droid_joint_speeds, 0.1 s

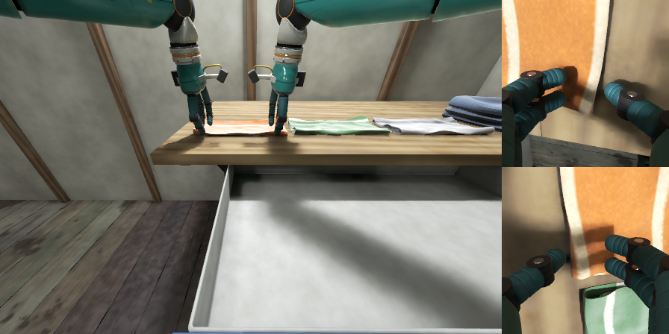R joints 97 34 -63 63 73 -83 48, 649 -72 850, 17 5 -98, 98 0 17, 34, tips 0 -26 146, 12 25 147, -12 25 147. L joints 94 42 -62 68 -106 83 -135, 649 129 851, 17 -5 -98, -98 0 -17, 34, tips 0 26 145, 12 -25 146, -12 -25 146. Torso joints 422. Base. Head 0 30. Camera 192 0 979, 87 0 -50, 0 -100 0

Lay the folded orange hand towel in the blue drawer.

[-0.01, -0.04, -0.01, -0.06, -0.01, 0.03, -0.02, 0.73, 0.000, 0.000, 0.000, 0.000, 0.000, 0.000, 0.000, 0.000, 0.000, -0.02, -0.01, -0.01, -0.01, -0.01, -0.02, 0.00, 0.73, 0.000, 0.000, 0.000, 0.000, 0.000, 0.000, 0.000, 0.000, 0.000, 0.000, 0.000, 0.000, 0.00, 0.00, 0.00]
